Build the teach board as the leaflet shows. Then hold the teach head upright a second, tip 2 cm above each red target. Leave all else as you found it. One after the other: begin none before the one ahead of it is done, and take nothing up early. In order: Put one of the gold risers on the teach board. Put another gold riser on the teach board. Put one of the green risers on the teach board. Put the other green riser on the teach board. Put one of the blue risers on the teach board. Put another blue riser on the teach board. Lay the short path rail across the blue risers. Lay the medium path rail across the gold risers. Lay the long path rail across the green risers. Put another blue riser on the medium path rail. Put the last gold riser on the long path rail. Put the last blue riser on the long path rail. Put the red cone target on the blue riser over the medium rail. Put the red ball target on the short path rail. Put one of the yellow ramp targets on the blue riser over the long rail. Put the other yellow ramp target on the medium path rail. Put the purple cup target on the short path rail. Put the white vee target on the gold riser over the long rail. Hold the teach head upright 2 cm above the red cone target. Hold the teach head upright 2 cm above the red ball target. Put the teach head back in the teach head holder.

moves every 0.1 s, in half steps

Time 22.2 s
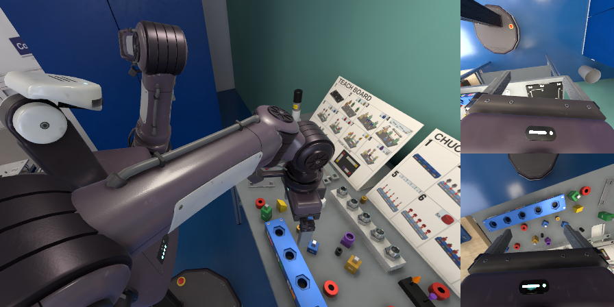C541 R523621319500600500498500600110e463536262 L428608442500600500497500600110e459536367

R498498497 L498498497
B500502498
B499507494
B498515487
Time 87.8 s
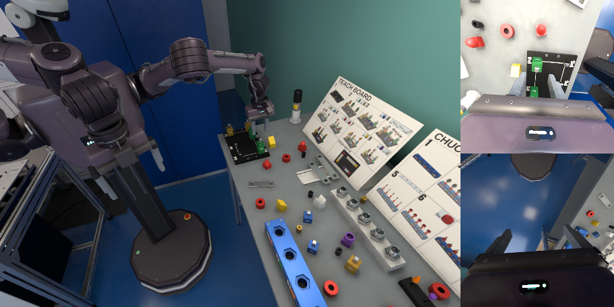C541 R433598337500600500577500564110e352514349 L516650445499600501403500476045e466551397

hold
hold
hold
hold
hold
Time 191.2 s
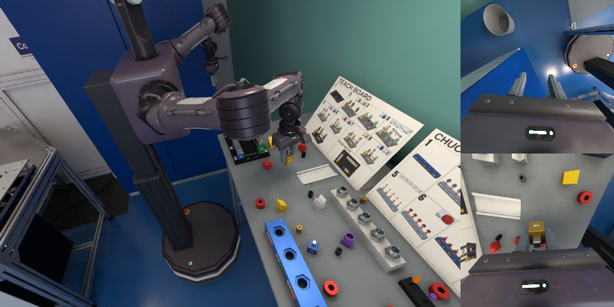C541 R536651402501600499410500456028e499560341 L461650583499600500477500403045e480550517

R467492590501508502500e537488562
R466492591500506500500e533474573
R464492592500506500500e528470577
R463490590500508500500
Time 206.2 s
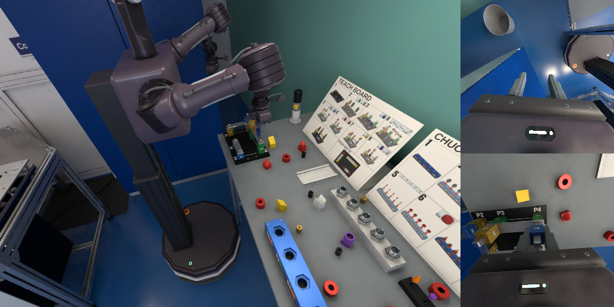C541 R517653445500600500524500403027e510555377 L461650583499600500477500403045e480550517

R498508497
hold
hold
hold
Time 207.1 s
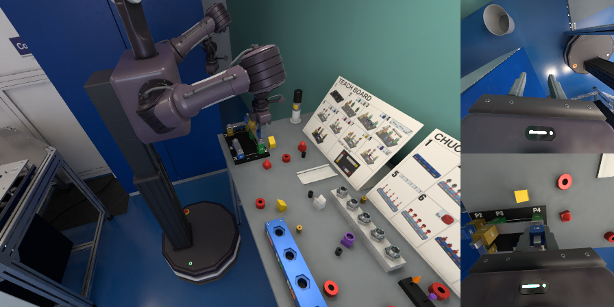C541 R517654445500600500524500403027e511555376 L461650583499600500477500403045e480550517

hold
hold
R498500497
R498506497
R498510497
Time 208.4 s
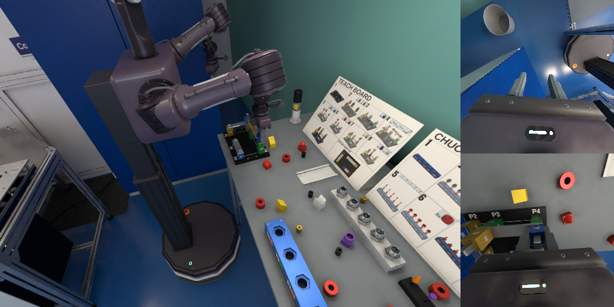C541 R517659444500600500525500403027e512558377 L460650583499600500477499403045e480550518

R499506496
R498506497
R499508496
R499508496
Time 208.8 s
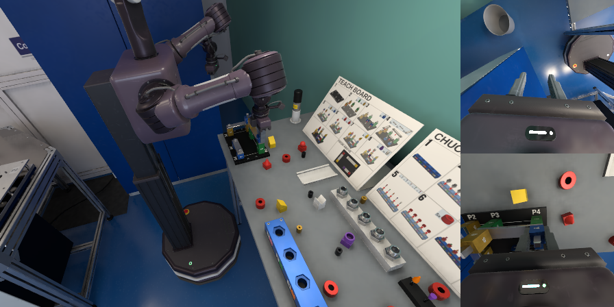C541 R517660444500600500525500403027e512559377 L460650583499600500477500403045e480550517

R499508496
hold
R500500497
R499500496
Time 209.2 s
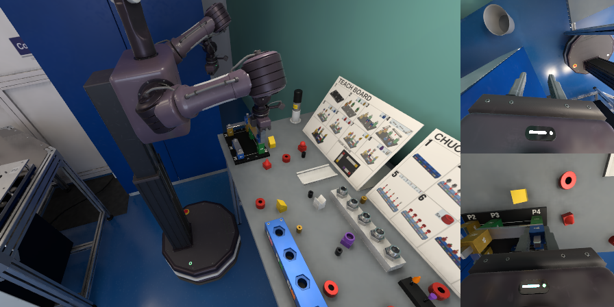C541 R517660444499600500525500403027e512559377 L461650583499600500477499403045e480550517

hold
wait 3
R499500496500500500519
hold
hold
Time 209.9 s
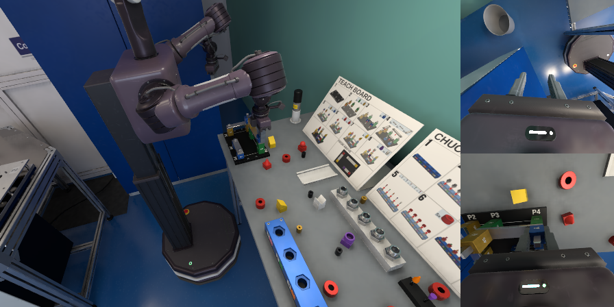C541 R517660444499600500524500403027e512559377 L461650583499600500477499403045e480550517

hold
hold
hold
hold
hold
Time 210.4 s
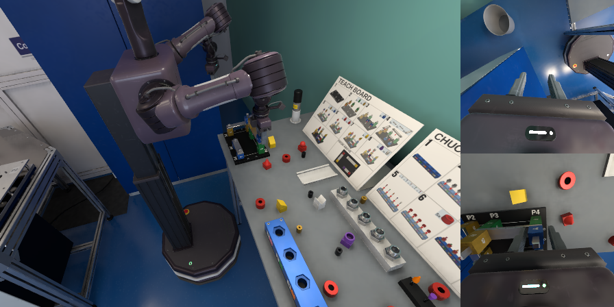C541 R517661444499600500524500403046e512559377 L461650583499600500477500403045e480550517

hold
hold
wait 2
R496490498
R496478498
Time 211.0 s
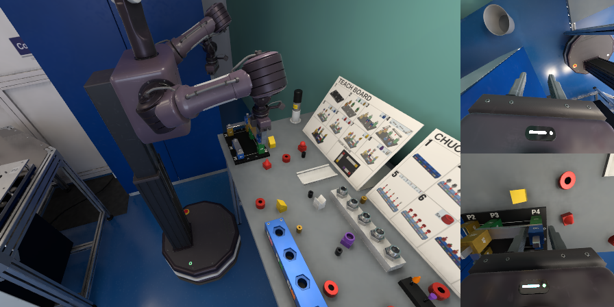C541 R517660444499600500525500403046e512559377 L461650583499600500477500403045e480550518

R497460500
R499448498
R500446490500504500500
R504452485500510500500
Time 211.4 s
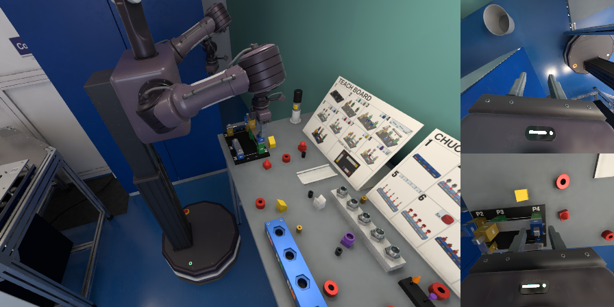C541 R517650444500600500523500403046e510554374 L461650583499600500477499403045e480550518

R503470480500520500500
R500486483500530500500
R501494482500534500500e494488492
R501496482500534500500e491480494
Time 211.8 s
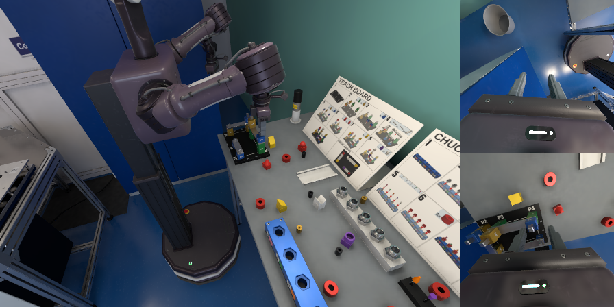C541 R518646440500600500503500400046e508552371 L461650583499600500477500403045e480550518

R500496480500534500500
R499498478500534500500
R502500476500534500500
R502502476500534500500
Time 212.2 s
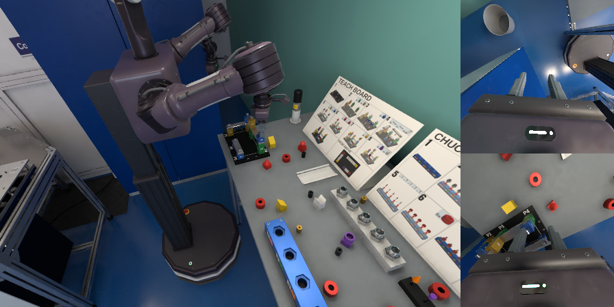C541 R518645436500600500477500403046e507551367 L460650583499600500477499403045e480550518

R502502476500534500500
R502502476500534500500e496502485
R500500477500536500500
R500500477500536500500
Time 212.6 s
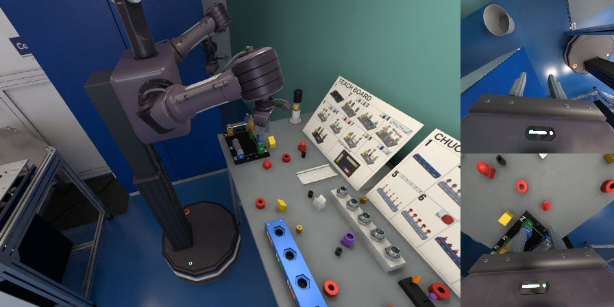C541 R519646431500600500452500412046e507552362 L461650583499600500477500403045e480550518

R500500477500534500500
R500500477500534500500e500518483
R502502479499534498500
R502502479499534498500
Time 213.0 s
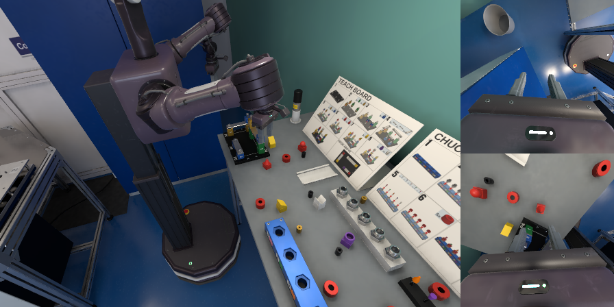C541 R520646427500600500430500428046e506555357 L461650583499600500477499403045e480550518

R501502482500534500500
R500508483500532500500
R498526481500526500500
R498548481500518500500
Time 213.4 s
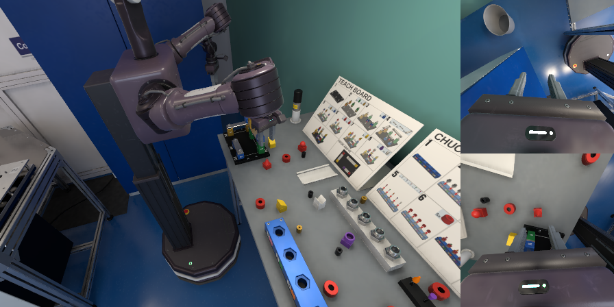C541 R520649423500600500415500447046e506558354 L460650583499600500477500403045e480550518

R499574486500510500500
R501588492
R499578496e514534515
R498560497
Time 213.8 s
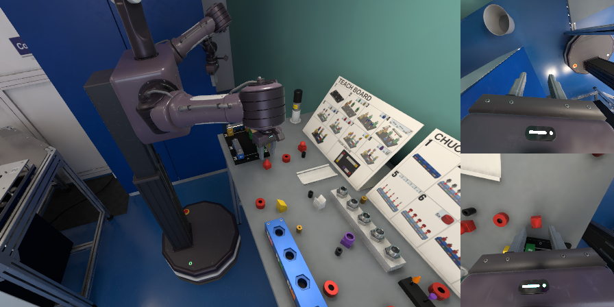C541 R521666422499600499413499451046e508567355 L461650583499600500477500403045e480550518

R497548500
R497542500
R499540498
R499538496
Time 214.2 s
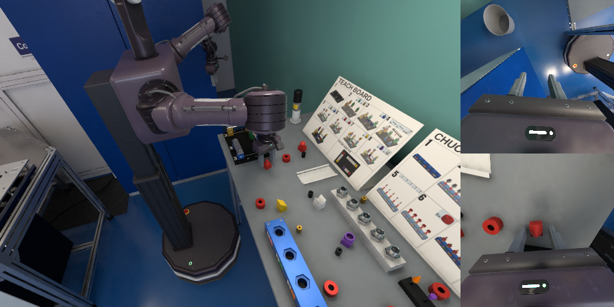C541 R520677422500600499413499451046e510572358 L460650583499600500477500403045e480550518

R500528497
R497516500
R497506500
hold
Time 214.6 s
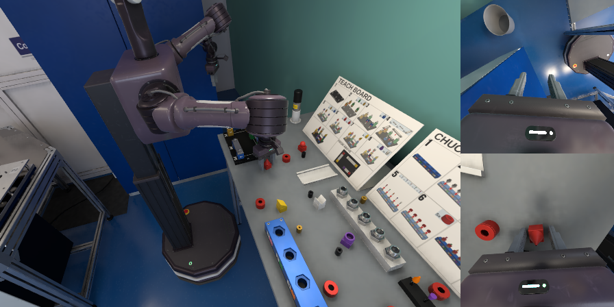C541 R520681422500600499413499451046e510575358 L461650583499600500477500403045e480550518

hold
R499498498502500499460
R499500498500500500460
R499500498500500500460
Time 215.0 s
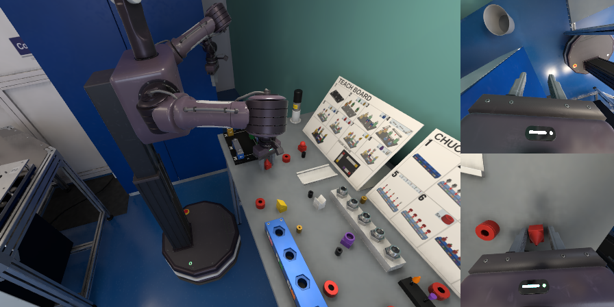C541 R521681422500600500413500451036e510575358 L461650583499600500477500403045e480550518

R499498498500500500460
R499498498500500500471
hold
hold
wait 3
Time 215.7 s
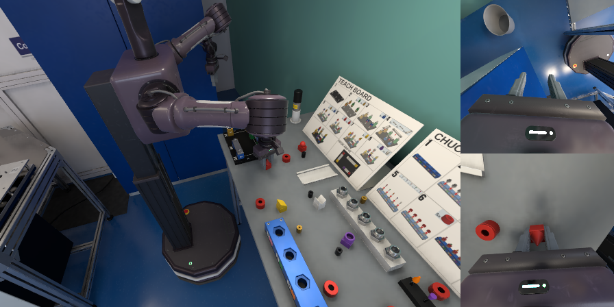C541 R521681422500600500413500451027e510575358 L461650583499600500477500403045e480550518

R498490497
R498480497
R499464498
R499450498e495470496
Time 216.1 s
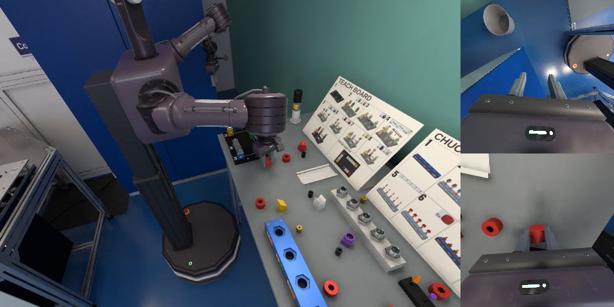C541 R521675422500600500413500451027e510573357 L461650583499600500477500403045e480550518

R500440500
R499434498500500500500
R500420500
R498408501e487452492
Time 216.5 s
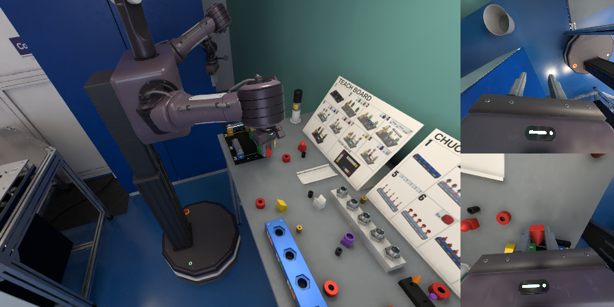C541 R521662422500600500413500451027e507565354 L461650583499600500477499403045e480550517

R499404498e480434497
R497412502e478426507
R489434528500504500500e488438531
R485456559500508500500
